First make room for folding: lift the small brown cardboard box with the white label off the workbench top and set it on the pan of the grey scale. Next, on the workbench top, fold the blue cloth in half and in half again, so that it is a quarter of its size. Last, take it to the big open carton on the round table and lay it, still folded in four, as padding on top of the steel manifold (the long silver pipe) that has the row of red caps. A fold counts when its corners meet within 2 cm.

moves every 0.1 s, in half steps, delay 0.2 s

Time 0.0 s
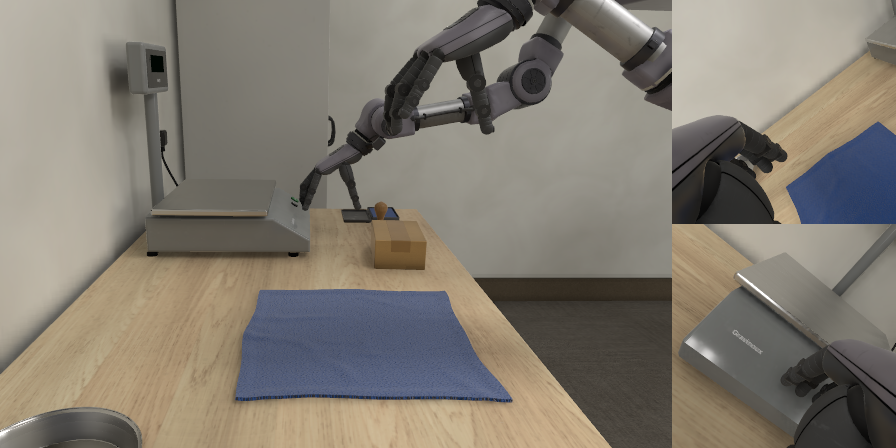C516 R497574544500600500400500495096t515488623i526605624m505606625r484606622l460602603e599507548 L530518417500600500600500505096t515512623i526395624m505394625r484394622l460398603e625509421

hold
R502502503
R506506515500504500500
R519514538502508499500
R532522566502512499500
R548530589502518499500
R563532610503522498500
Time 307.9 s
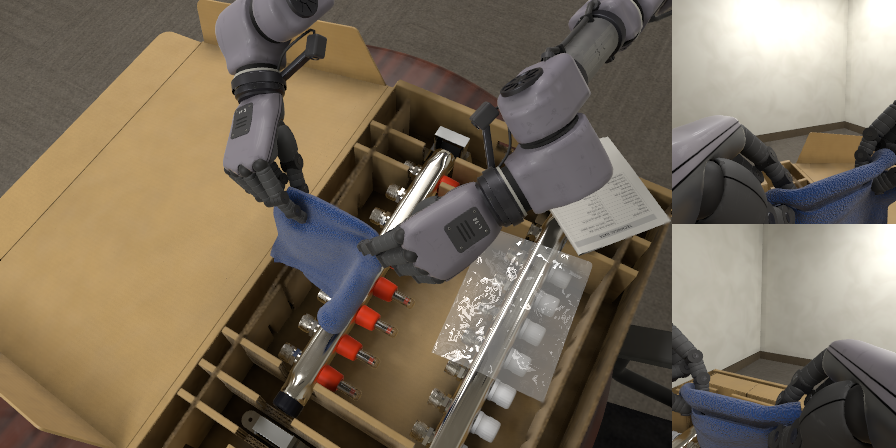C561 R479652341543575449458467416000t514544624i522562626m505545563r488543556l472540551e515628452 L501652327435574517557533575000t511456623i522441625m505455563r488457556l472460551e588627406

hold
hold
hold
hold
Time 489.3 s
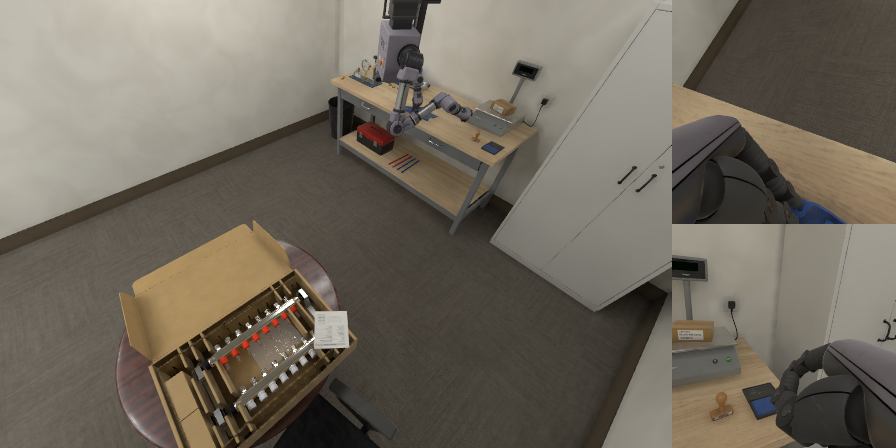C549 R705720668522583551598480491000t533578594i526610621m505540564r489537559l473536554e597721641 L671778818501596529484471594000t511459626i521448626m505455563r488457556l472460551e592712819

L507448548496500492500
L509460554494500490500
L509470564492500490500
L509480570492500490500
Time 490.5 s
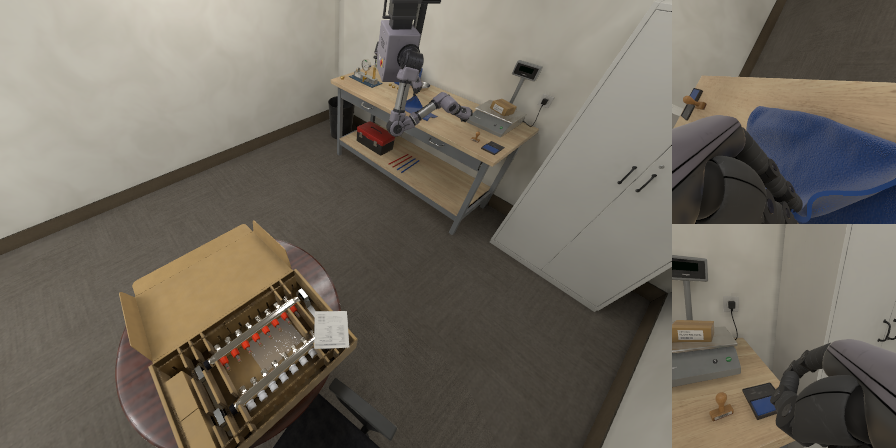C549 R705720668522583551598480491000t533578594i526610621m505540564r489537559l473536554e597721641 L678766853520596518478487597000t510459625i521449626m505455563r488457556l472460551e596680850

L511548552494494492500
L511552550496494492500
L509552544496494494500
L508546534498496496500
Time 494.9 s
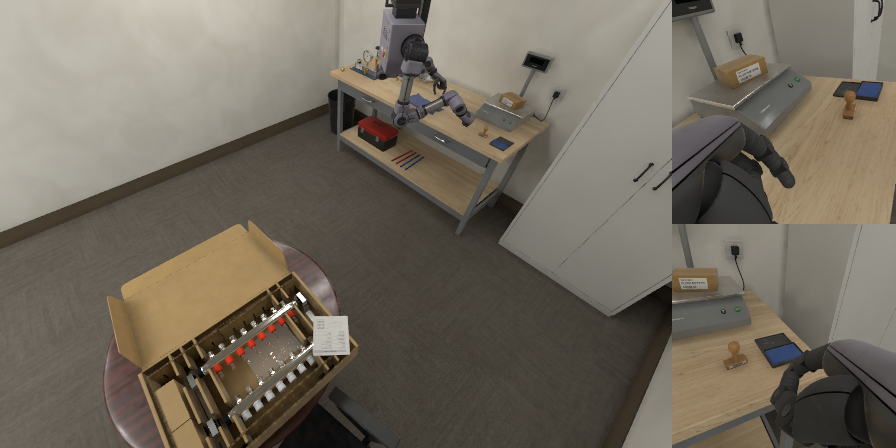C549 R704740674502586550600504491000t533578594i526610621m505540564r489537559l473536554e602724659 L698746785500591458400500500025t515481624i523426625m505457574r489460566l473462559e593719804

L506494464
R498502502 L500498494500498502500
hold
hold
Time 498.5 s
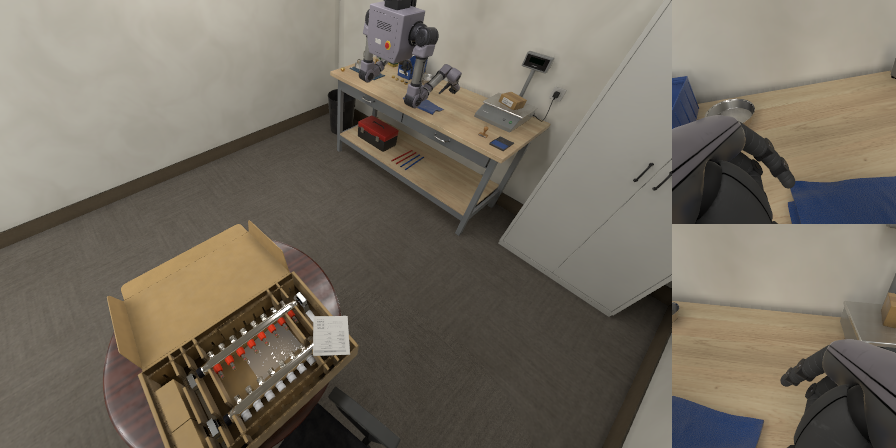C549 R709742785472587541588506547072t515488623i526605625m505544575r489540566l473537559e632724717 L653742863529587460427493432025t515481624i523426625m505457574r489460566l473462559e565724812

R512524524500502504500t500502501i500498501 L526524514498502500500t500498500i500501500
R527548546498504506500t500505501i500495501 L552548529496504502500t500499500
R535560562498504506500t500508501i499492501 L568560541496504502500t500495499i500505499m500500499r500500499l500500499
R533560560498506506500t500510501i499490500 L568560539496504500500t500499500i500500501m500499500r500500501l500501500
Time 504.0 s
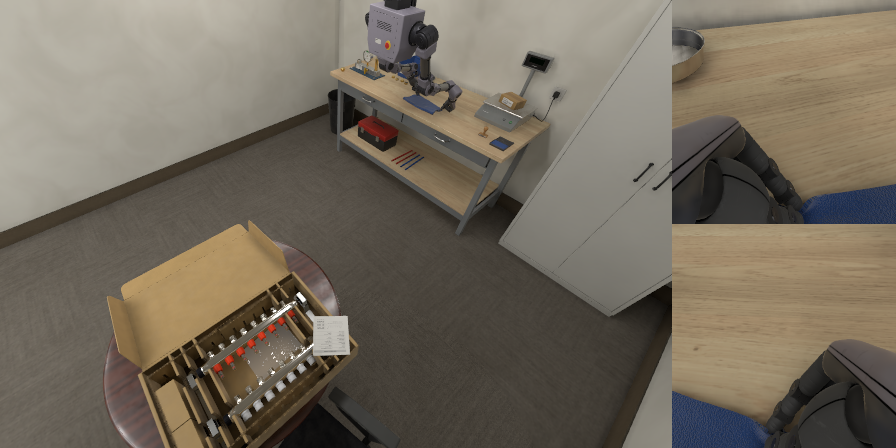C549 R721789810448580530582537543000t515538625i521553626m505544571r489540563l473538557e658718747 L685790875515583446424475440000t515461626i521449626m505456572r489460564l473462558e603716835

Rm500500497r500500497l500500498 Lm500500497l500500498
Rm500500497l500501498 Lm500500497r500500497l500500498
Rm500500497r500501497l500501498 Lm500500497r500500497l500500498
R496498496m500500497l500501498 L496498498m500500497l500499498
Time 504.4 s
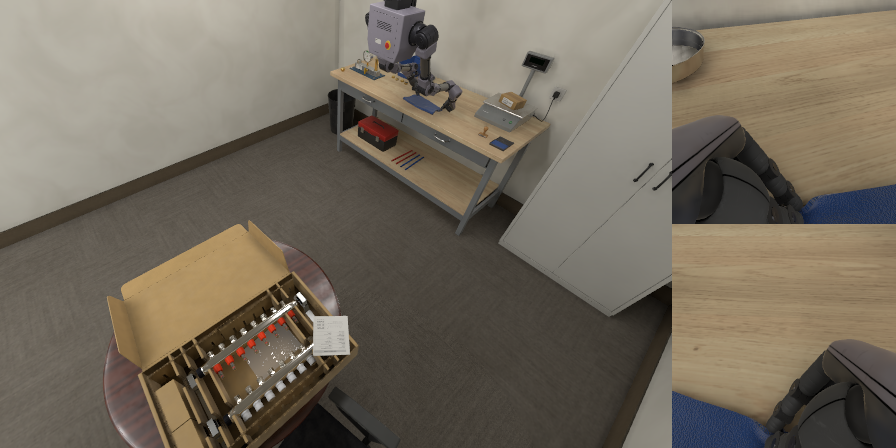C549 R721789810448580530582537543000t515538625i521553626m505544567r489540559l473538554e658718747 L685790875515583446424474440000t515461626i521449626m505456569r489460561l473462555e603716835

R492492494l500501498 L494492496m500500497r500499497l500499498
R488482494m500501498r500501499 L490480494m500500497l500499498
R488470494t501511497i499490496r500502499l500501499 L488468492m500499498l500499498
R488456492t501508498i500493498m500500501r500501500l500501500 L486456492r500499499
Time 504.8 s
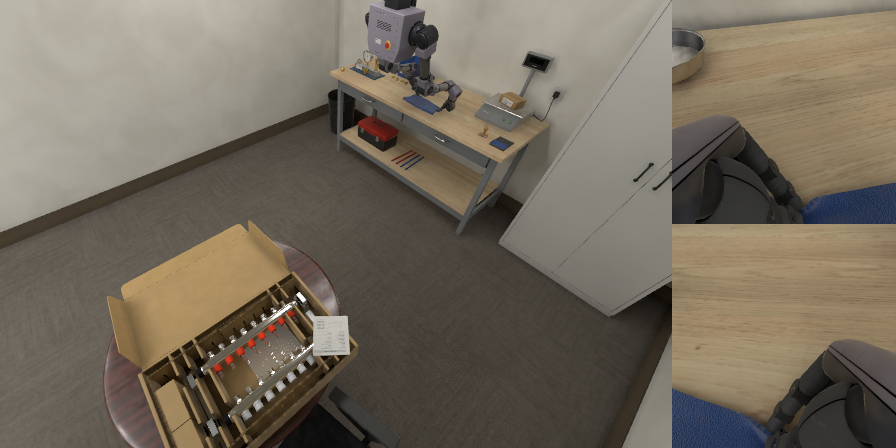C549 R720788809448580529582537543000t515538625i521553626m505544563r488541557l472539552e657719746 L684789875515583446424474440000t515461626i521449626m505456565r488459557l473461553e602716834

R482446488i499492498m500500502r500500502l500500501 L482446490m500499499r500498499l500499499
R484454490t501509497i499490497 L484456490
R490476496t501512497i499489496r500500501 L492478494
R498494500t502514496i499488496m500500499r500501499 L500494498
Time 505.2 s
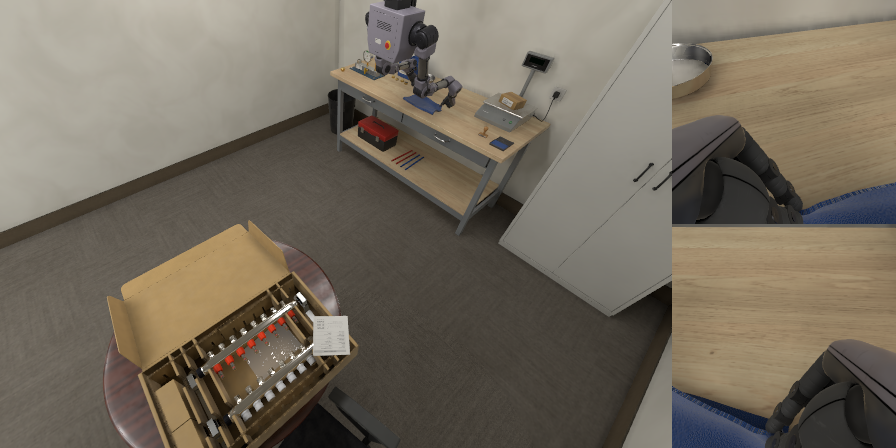C549 R717779807449581529583537543000t514538625i521552626m505545564r488542557l472540552e651721744 L681779873515583446424475439000t515461626i521449626m505455563r488458556l472460551e597719830

Rt501510497i499492497
Rm500500501r500500501
Rt502510497l500500501
Rm500499502r500499502
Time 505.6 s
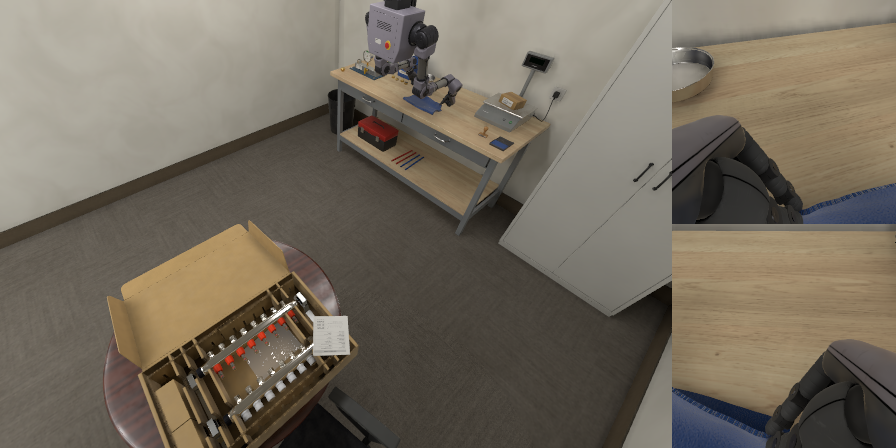C549 R716777807448580529582537543000t513538625i521551626m505545564r488543557l472539552e650721743 L680777872515583446424475440000t515461626i521449626m505455563r488457556l472460551e595720829

R498492496502500498500m500499502 L496492494500500498500
R494470482508502492500 L486472482500500496500
R490452470514506488500 L478456468500498492500
R486444464516506486500t502511497i499493497 L474450462502496490500
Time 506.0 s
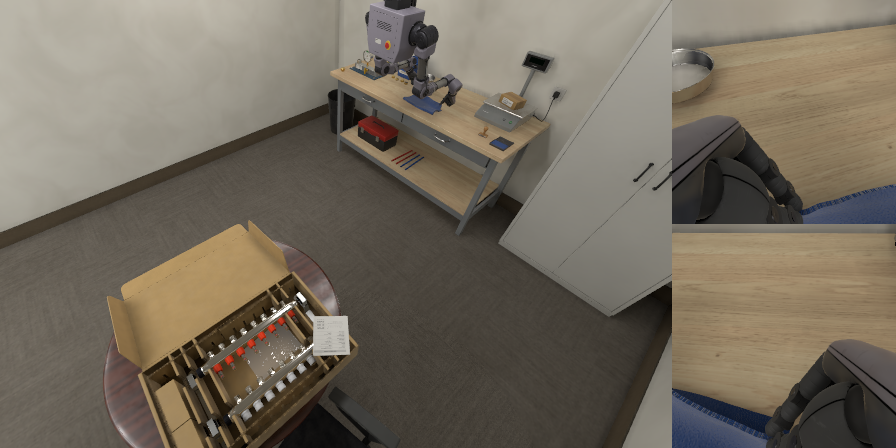C549 R716776806449581530583536543000t513537625i521550625m505544566r488542559l472539553e649721743 L680776872516583446424475440000t515461626i521449626m505455563r488457556l472460551e595720829

R484444466516506484500t502513497i499491497 L472448462502496490500
R480444466514504486500t503514496i499490496m500501499r500500499 L470448464502498490500
R474448468512502488500t503515496i499489496m500501498r500501498l500500499 L466448466502500490500
R468450470510502488500t503516495i499487495m500500497l500500498 L464450466502500490500
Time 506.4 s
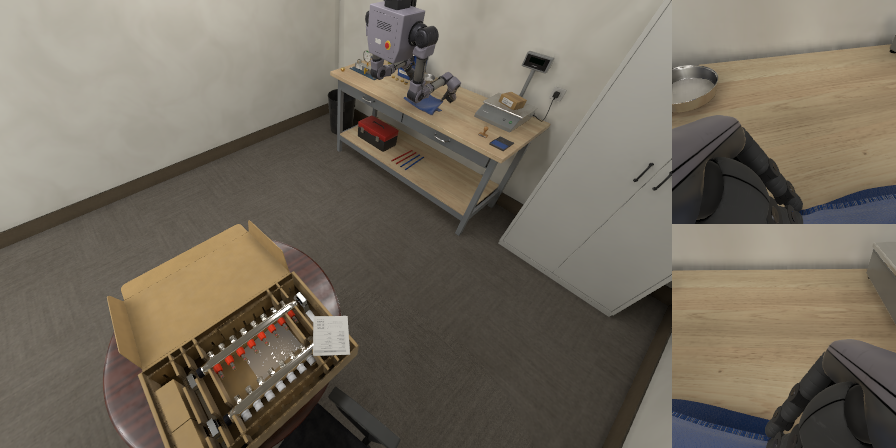C549 R713765800460582541588522543000t513538625i521550625m505544567r488542559l472539553e640724734 L675766865523582448424481438000t515461626i521449626m505455563r488457556l472460551e587723820

R464452472510502490500t504517494i499486494m500500497r500501498l500501498 L462452468504500490500
R460454472508500490500 L458452470504500490500
R460456472506498492500t504517495m500501499 L458454470504500492500
R460456474506500492500i499488495 L458452474506500492500
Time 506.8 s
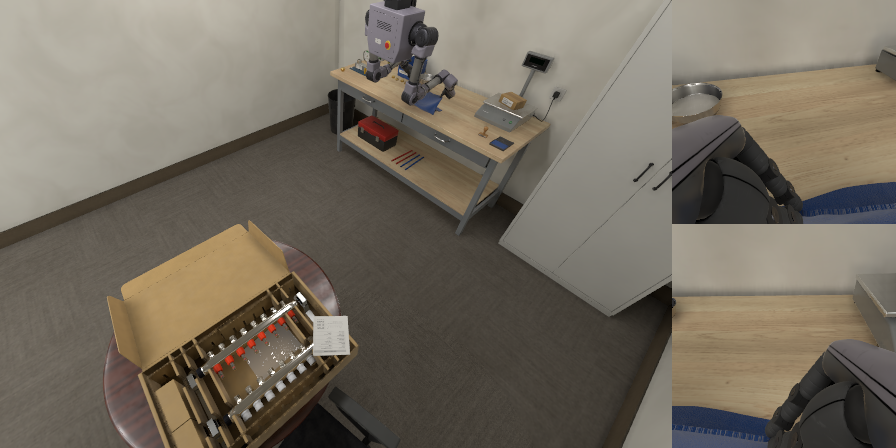C549 R707754794467582547590512542000t512539625i521549625m505544563r488543557l472540551e629724727 L667755858529582450423489437000t515461626i521449626m505455563r488457556l472460551e578724811

R462454474506500492500 L460452474506502490500
R462452476506500492500t505513496 L460450474506502490500
R464450478506500492500t505513496 L464448476504500490500
R468448478506500492500 L466446476504500492500
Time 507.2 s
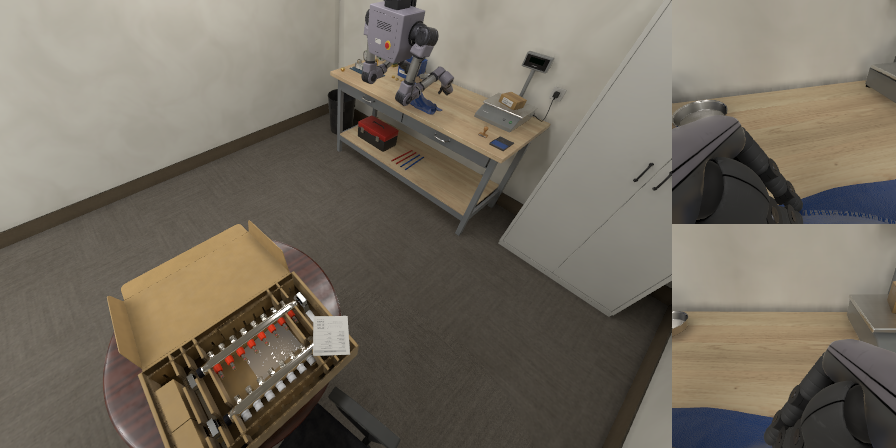C549 R699745789473582550590504543000t511545624i520543623m505545563r488543556l472540551e619723723 L658745853534582454423496437000t515461626i521449626m505455563r488457556l472460551e569724804

R472456482506498494500t505498500i501506502m500499504r500499503l500499503 L472454480504500492500
R484474490m500498507r500498506l501498505 L484474488
R496492498m500499508r500498507l501498506 L496492496
R502500502500500500500t504500500i500505502m500500506r500498506
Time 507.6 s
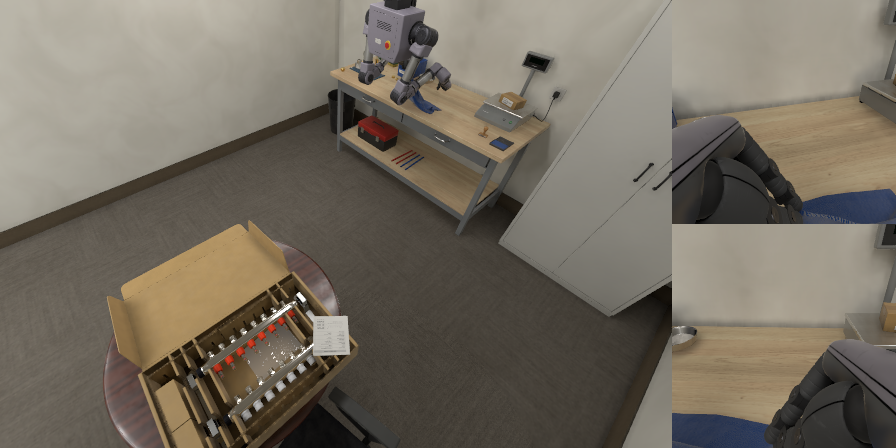C549 R693735785477582553590498543000t510543624i520545624m505544565r488542558l472540553e610721721 L652735848539581457423503436000t515461626i521449626m505455563r488457556l472460551e563723797

Rm500500504l500499503
Ri501506502r500500502
Rm500500502
Rt503500500r500500501l500500501
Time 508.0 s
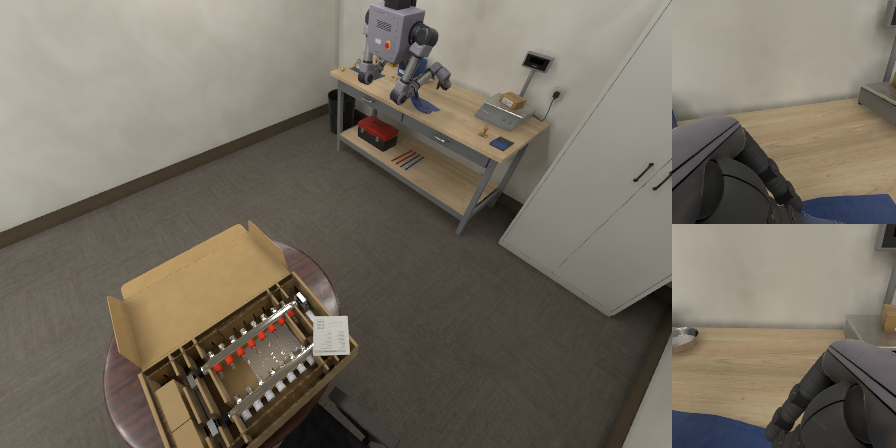C549 R692735785477582553590498543000t510542624i520546624m505544573r489540565l473538558e609721721 L652735848539581457423503436000t515461626i521449626m505455563r488457556l472460551e562722797

hold
Rt503499500
hold
Ri501505501
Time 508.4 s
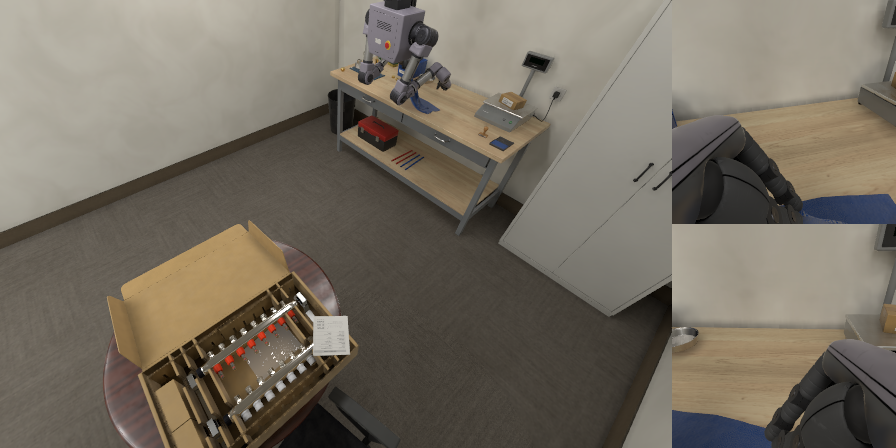C549 R693735785477582553590498543000t510542624i520547624m505544574r489540566l473537559e609721721 L652735848539581457423503436000t515461626i521449626m505455563r488457556l472460551e562723797

Rt503500500
Ri500504501
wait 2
Rt502501500m500500499
hold
Ri500506502
hold
Rt502500500
hold
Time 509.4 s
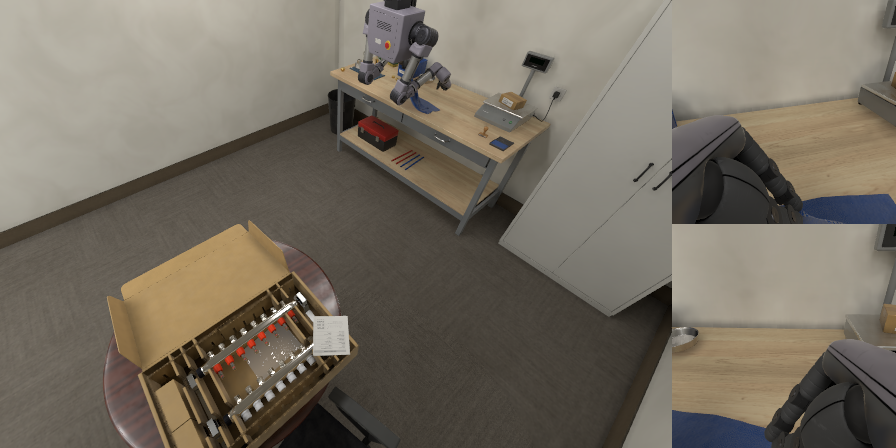C549 R693735785477582553590498543000t510541624i520547624m505544573r489540566l473538559e609721721 L652735848539581457423503436000t515461626i521449626m505455563r488457556l472460551e562723797

Rt502502499i500501500r500500499l500500499
Rt502503499i500500499m500500498r500500498l500500498
Ri500499499m500500497r500500497
Rt501502499i500502500m500500498
Ri500503501r500500499
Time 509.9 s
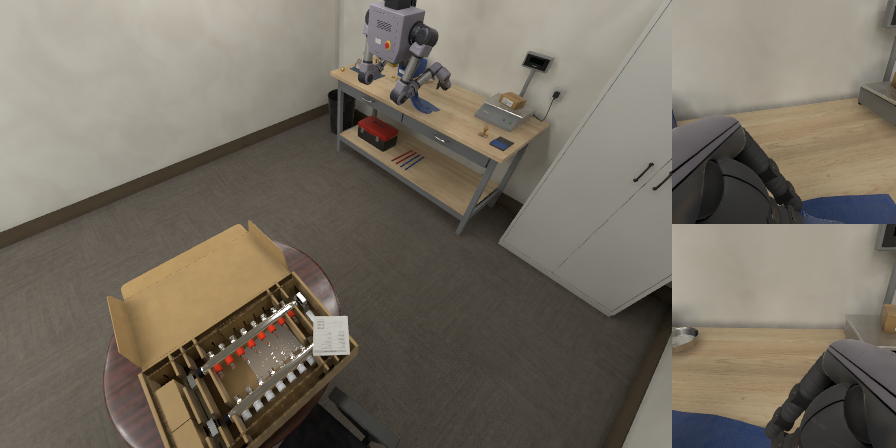C549 R693735785477582553590498543000t511541623i520548625m505544573r489540565l473538558e609721721 L652735848539581457423503436000t515461626i521449626m505455563r488457556l472460551e562723797

Rm500500501r500500501
Ri500502500
R500502502500498498500t502503500r500501500
R498512506502488490500t501496500i500507501r500501500
R498522512504478482500t501485501i502519503m500500502r500500501l500500501
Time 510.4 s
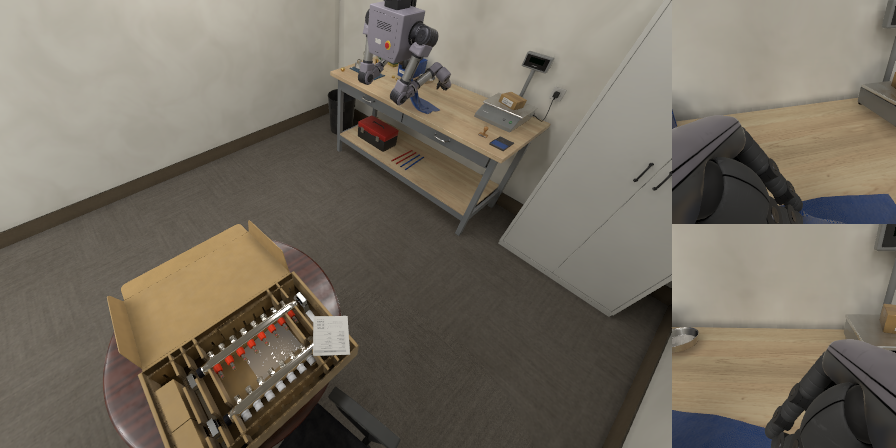C549 R693735785477582553590498543000t511542623i521549625m505544571r489540564l473537557e609721721 L652735848539581457423503436000t515461626i521449626m505455563r488457556l472460551e562723797

R496530514502472478500t500478500i502525502r500499503l500500502
R496530516502470476500t501481500i502524501m500500502
R496530518504468476500i502516499
R496532516504468476500t502496500i501505498
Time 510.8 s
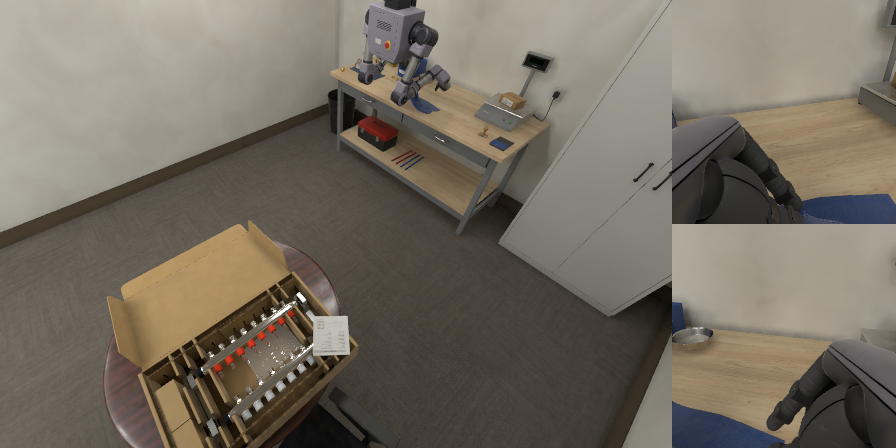C549 R692739787479583551583488554009t512529624i522562628m505544573r489540565l473537558e610721717 L652735848539581457423503436000t515461626i521449626m505455563r488457556l472460551e562723797

R498530516504470476500t502500501
R496530516504472476500i500498499
R498530516504472478500i500499500
R496530516504470478500
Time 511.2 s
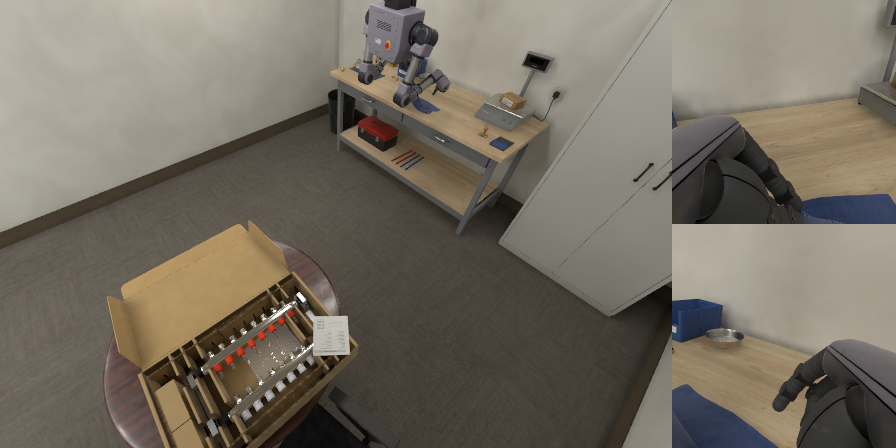C549 R692745790482586548565474571026t513518624i523574626m505544574r489540566l473537559e614721713 L652735848539581457423503436000t515461626i521449626m505455563r488457556l472460551e562723797

R498530516504468476500i500499500
R496530516502470476500t501501500
R496532516502470476500
R496530516504470478500
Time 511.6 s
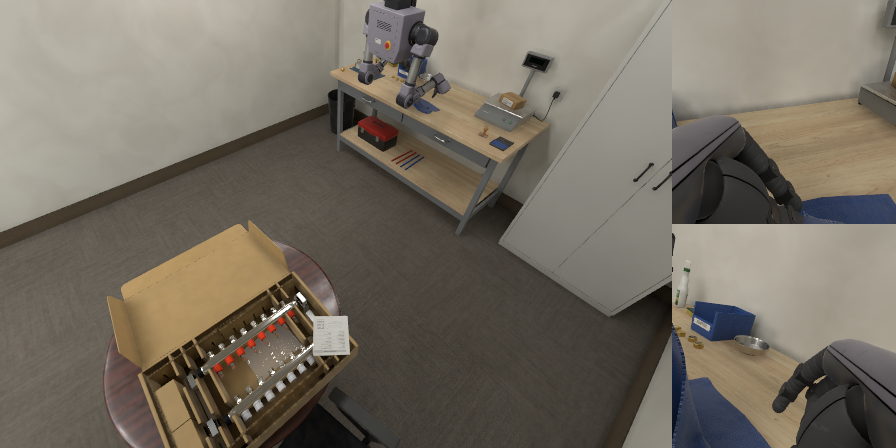C549 R691752793487587547544463582024t514519624i523573626m505544574r489540566l473537559e618722711 L652735848539581457423503436000t515461626i521449626m505455563r488457556l472460551e562722797

R496530514504470478500
R496530516504470476500
R496530516502470476500
R496530516502470476500
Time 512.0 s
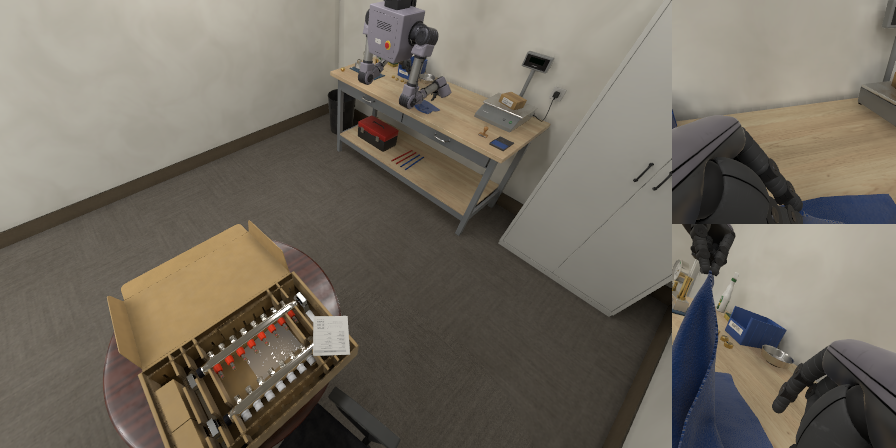C549 R691758797491588546519456588023t515520624i523573626m505544574r489540566l473537559e624723712 L652735848539581457423503436000t515461626i521449626m505455563r488457556l472460551e562722797

R496530516502470478500
R496532518504470478500
R494536518504470476500
R494542518502472476500
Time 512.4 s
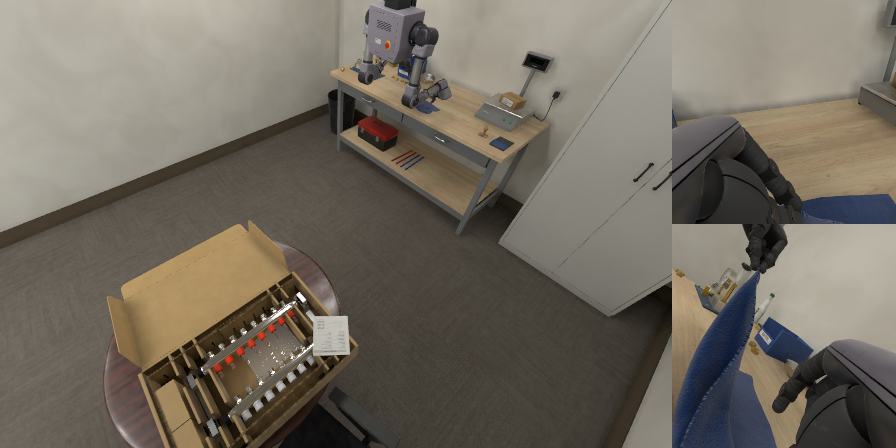C549 R690764800497589546492453588023t515520624i523573626m505544574r489540566l473537559e628724715 L652735848539581457423503436000t514461626i521449626m505455563r488457556l472460551e562722797

R488560524502476482500
R484574528500482488500
R482566526500490494500
R482550520
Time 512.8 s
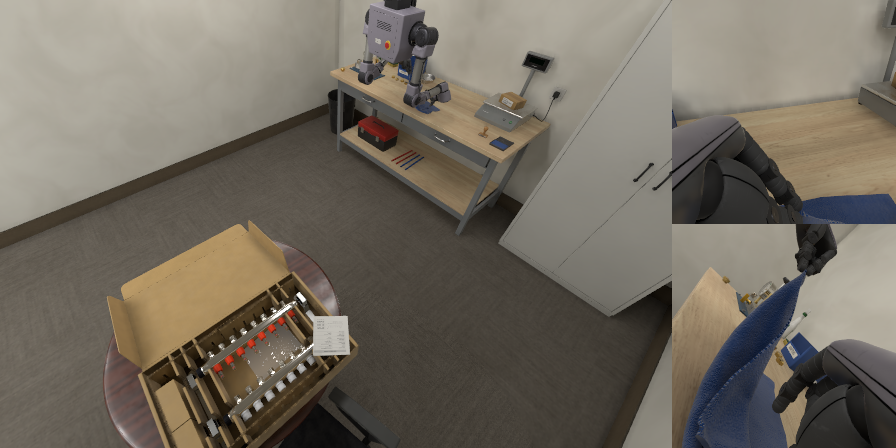C549 R689774804501588548468455583023t515520624i523573626m505544574r489540566l473537559e632725721 L652735848539581457423503436000t514461626i521449626m505455563r488457556l472460551e562722797

R484528514
R484514512
R484504514
R482502512
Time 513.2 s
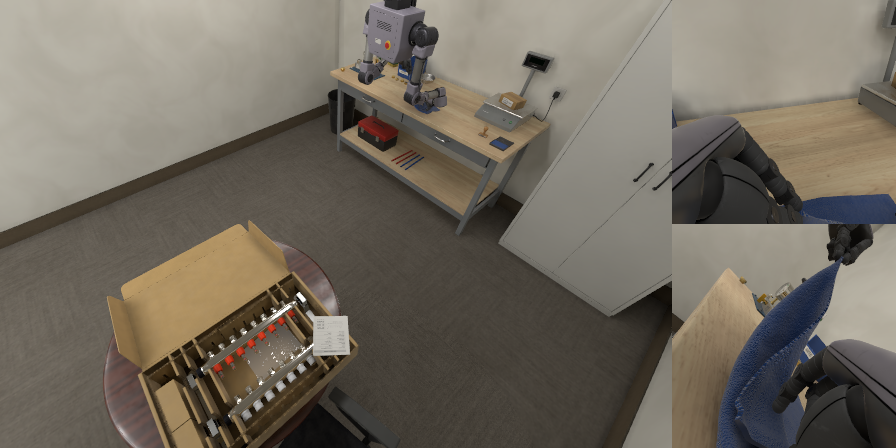C549 R685785809502588548463456582023t515520624i523573626m505544574r489540566l473537559e633725727 L652735848539581457423503436000t514461626i521449626m505455563r488457556l472460551e562722797

R486500508
hold
hold
hold
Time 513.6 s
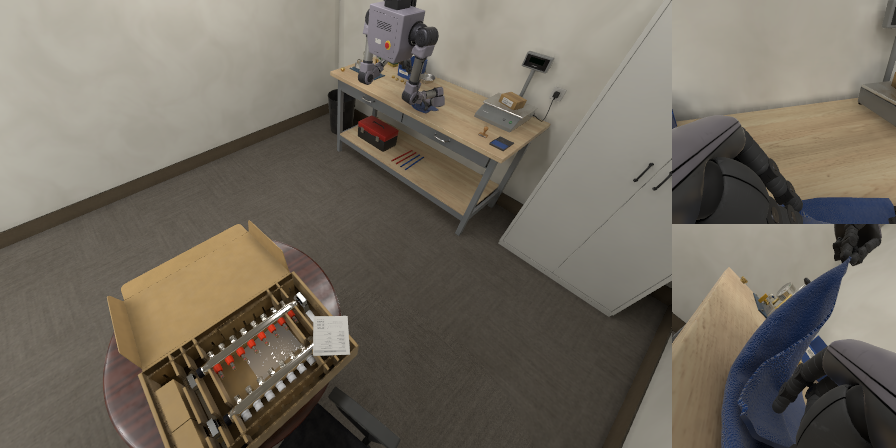C549 R683785811502588548463456582023t515520624i523573626m505544574r489540566l473537559e630724729 L652735848539581457423503436000t514461626i521449626m505455563r488457556l472460551e562722797

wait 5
Rt501500500
hold
hold
Rt501499500
hold
hold
hold
hold
Rt500499500
R498502502t500503500i500495500
R494502502500500498500t500504500i500494500
R490504502t500504500i500494499
R490504502t500504500i500493499
R492502500t500504500
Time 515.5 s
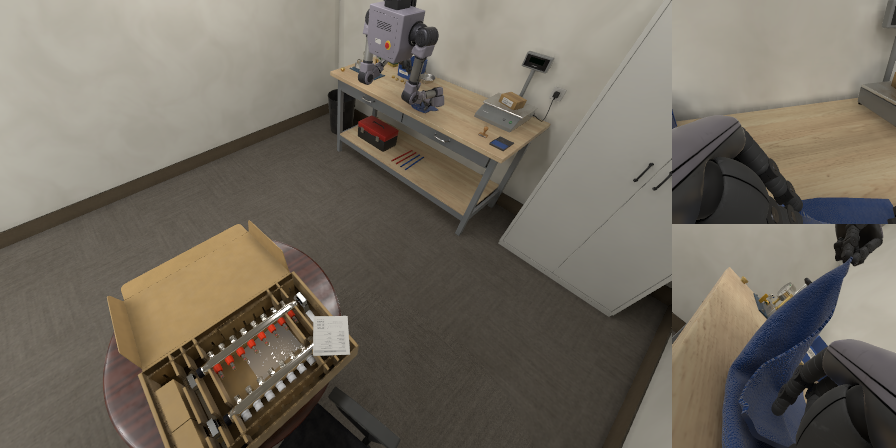C549 R682785811502588548463456582019t515523624i522569626m505544574r489540566l473537559e630724730 L652735848539581457423503436000t514461626i521450626m505455563r488457556l472460551e562723797

R492502500i500496500
R490502500t500504500i500497500
R490502500t500504500i500497500
R492500500t500504500i499496500
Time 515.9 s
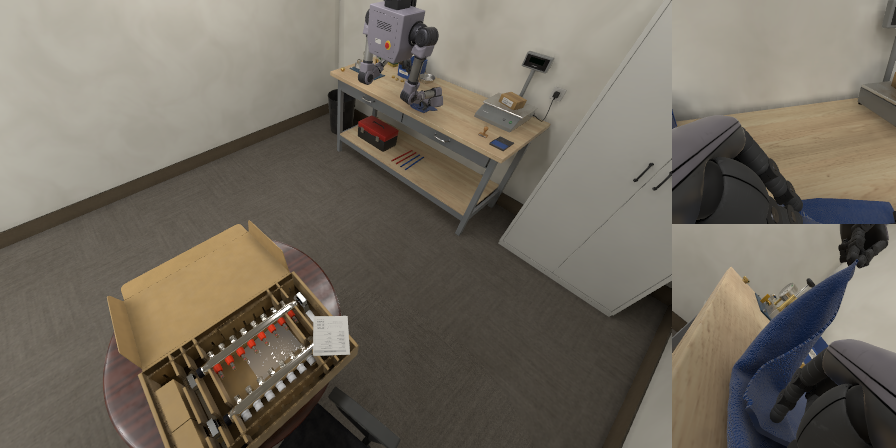C549 R680786812503588548462456582011t515527624i522563625m505544574r489540566l473537559e628724730 L652735848539581457423503436000t514461626i521450626m505455563r488457556l472460551e562723797

R492500500t500504500
R494500500t500504500i499496500
R494502500t500504500i499496500
R496502502t500504500
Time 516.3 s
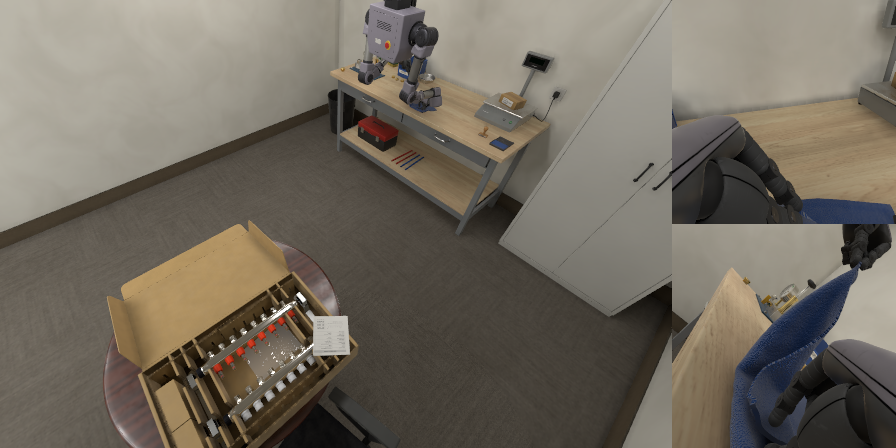C549 R678786812503588548462456582004t515532624i521559625m505544574r489540566l473537559e626724730 L652735848539581457423503436000t514461626i521450626m505455563r488457556l472460551e562723797

R496500502t500504500i499496500
Rt500504500i499496500
Rt500504500i499495500
Rt500504500i499495499
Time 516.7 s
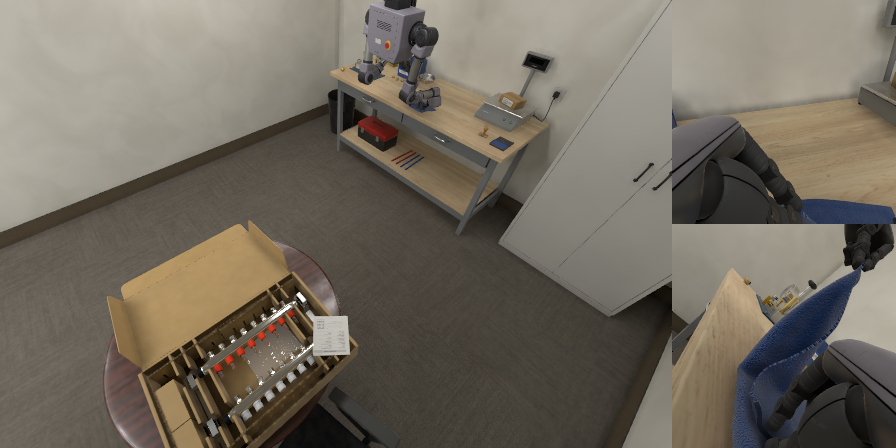C549 R677786812503588548462456582000t515536624i521555625m505544574r489540566l473537559e625724730 L652735848539581457423503436000t514461626i521450626m505455563r488457556l472460551e562723797

Rt500504500i499495499
R502492498t501505500i500495499
R504478496t501506500
R506462494t501507500
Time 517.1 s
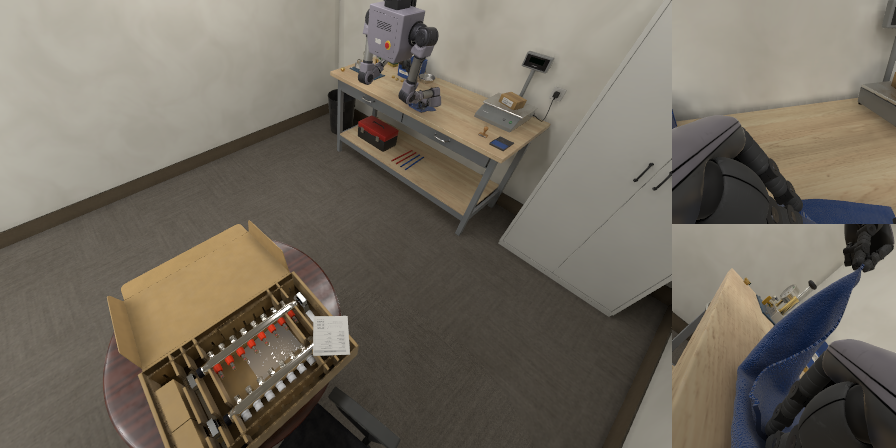C549 R677786812503588548462456582000t514540625i521550625m505544574r489540566l473537559e625724730 L652735848539581457423503436000t514461626i521450626m505455563r488457556l472460551e562723797

R508450490t501506498i500495498
R506456490t502512496i499489496m500500498r500501498l500500499
R504476494t503518493i499484493m500500497r500500497l500500497
Rt501503499i500501501m500500497r500500497
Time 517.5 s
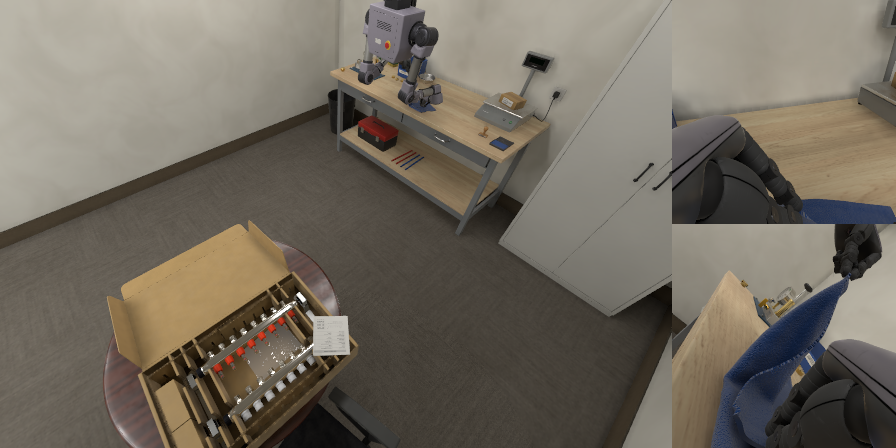C549 R678779811503588548462456582000t514541626i521549625m505544574r489540566l473537559e624724729 L652735848539581457423503436000t514461626i521450626m505455563r488457556l472460551e562723797

Rt502502499m500500498r500500498l500501498
Rm500500501r500501500l500500501
Rm500500502r500500502l500500502
Rt502504499i500499500
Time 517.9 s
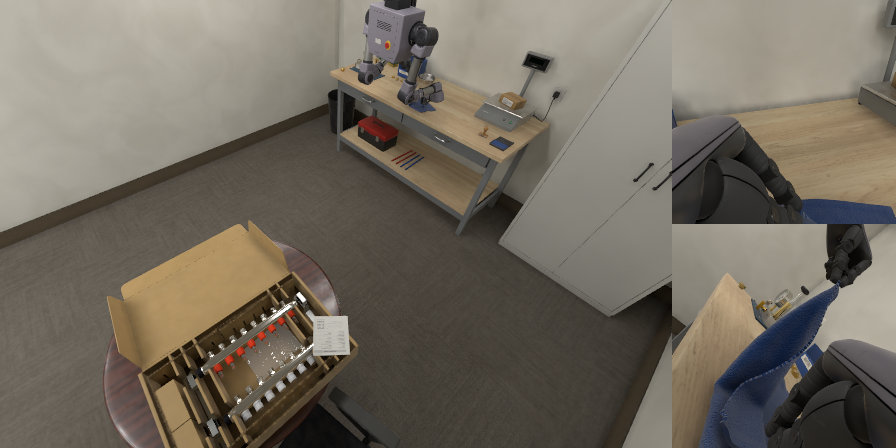C549 R679776810503588548462456582000t513541625i521550625m505544571r489540563l473538556e623724728 L652735848539581457423503436000t514461626i521450626m505455563r488457556l472460551e562723797

Rm500500502
Rt502505499i500498500m500500501r500500501l500500501
Rt502506498i500496498m500500499r500500499l500500499
R502498498500502500500l500500499
R506482494498510508500t501499500i500503501m500500499r500500499 L498512498
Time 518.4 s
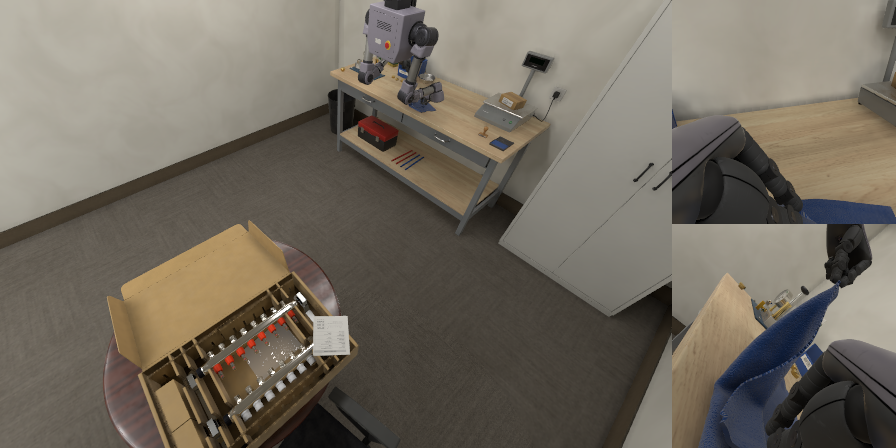C549 R679776810503588548462456582000t514541625i521551626m505544573r489540565l473538559e623724728 L652735848539581457423503436000t514461626i521450626m505455563r488457556l472460551e562723797

R512464488496522516500t501487500i502518502m500500501r500500501l500500501 L496528496500500502500
R516454484496528522500t501477500i502526501m500500502r500500502l500500502 L494538494502500502500
R518454482496530524500t500478499i502524500 L496540494502500502500
R522460484494530524500t500487499i501513499 L496538494
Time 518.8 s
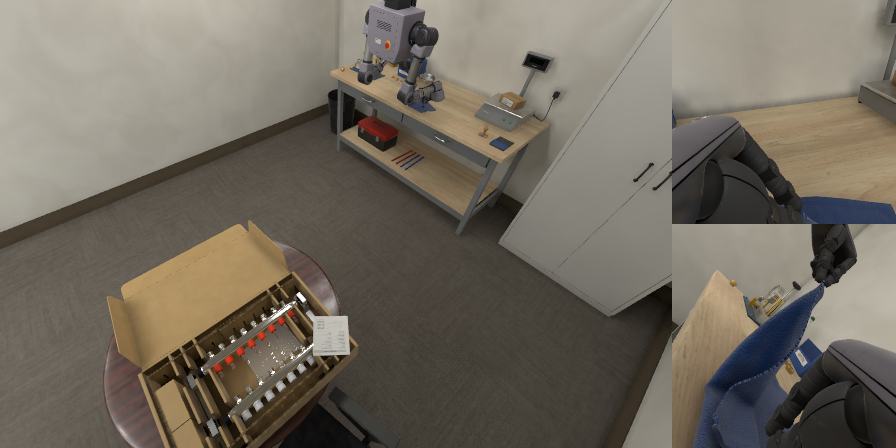C549 R680773809501588547470456585000t514538625i521553626m505544572r489540564l473538558e622724727 L652737848539581457423503436000t514461626i521450626m505455563r488457556l472460551e561722796

R522470488494530522500 L496536494
R524478490494528522500 L494536494502500502500
R526482490494528522500 L496538494
R530488492494530522500 L496538494502498502500
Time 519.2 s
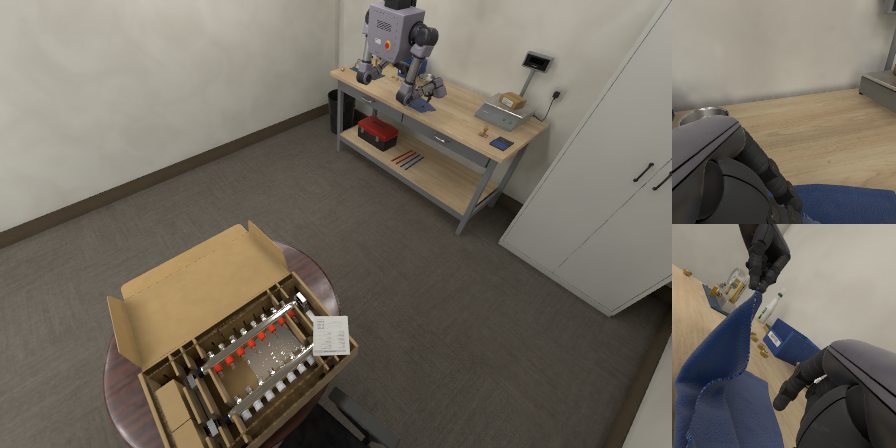C549 R684764805496590544497456590027t514518624i523576626m505544574r489540566l473538560e620723724 L651745847538582457423503436000t514461626i521450626m505455563r488457556l472460551e559721794

R530492494496530522500 L496538496
R530496494496528522500 L494538494
R532498494494528520500 L494536494500500502500
R532500496492530522500 L492538496
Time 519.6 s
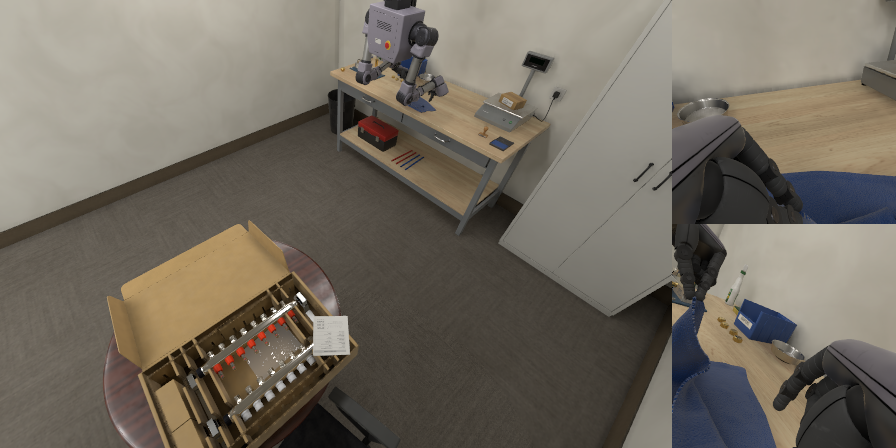C549 R689762803490590542522461589028t514517624i523576626m505544574r489540566l473538560e620723723 L650753846537583458423502436000t514461626i521450626m505455563r488457556l472460551e557721792

R532500496494530522500 L494536498
R532502496494530522500 L494538496
R532502494494528520500 L492536496
R532502496494528522500 L490536496502500500500
